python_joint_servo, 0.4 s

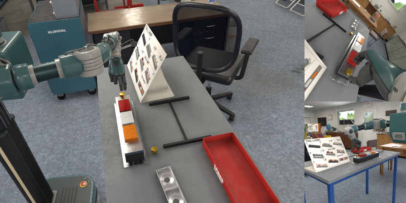R joints 91 -14 -102 68 86 -116 165, 478 143 139, 0 -1 -100, 10 -99 1, 46, tips 14 16 124, 24 77 125, 6 77 125, -10 40 66, -22 39 59. Torso joints 733. Base. Camera 569 -887 828, 4 78 -62, 99 -9 -5
arm.servo_j([1.580, -0.251, -1.775, 1.186, 1.492, -2.020, 2.877])
arm.gripper.move(0.046)
arm.move_thumb(0.014, 0.016, 0.124)
arm.move_index(0.024, 0.077, 0.125)
arm.move_middle(0.006, 0.077, 0.125)
arm.move_ring(-0.010, 0.040, 0.066)
arm.move_little(-0.022, 0.039, 0.059)
torso.move(0.733)
base.move(0.000, 0.000, 0.000)

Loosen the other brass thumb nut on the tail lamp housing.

arm.servo_j([1.489, -0.239, -1.773, 1.211, 1.413, -2.007, 2.915])
arm.move_index(0.023, 0.077, 0.125)
arm.move_little(-0.021, 0.039, 0.059)
